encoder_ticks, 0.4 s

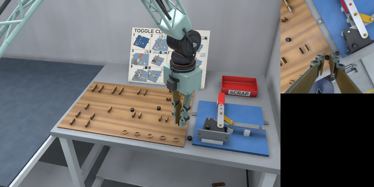R joints 73 45 102 0 33 -4, 262 -750 74, 0 0 -100, -93 -36 0, 17. Torso joints 154. Base. Camera -472 -406 744, 81 -20 -55, -28 -96 -6
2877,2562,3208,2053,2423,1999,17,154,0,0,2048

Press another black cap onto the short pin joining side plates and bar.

2901,2585,3091,2050,2518,2150,0,154,0,0,2048
